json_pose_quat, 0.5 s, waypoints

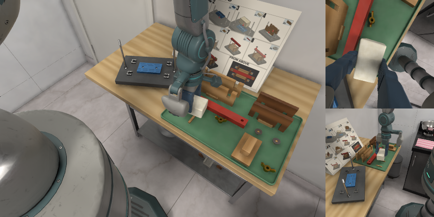R 426 -176 892, -1 0 -100, -100 6 0, 54. Camera 47 -293 1412, 53 29 -80, 43 -90 -5
{"arm": {"position": [0.426, -0.176, 0.892], "rotation": [0.003, 0.684, -0.729, -0.001], "gripper": 0.054}}

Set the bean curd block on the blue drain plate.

{"arm": {"position": [0.485, 0.005, 0.892], "rotation": [-0.001, 0.778, -0.628, 0.001], "gripper": 0.050}}
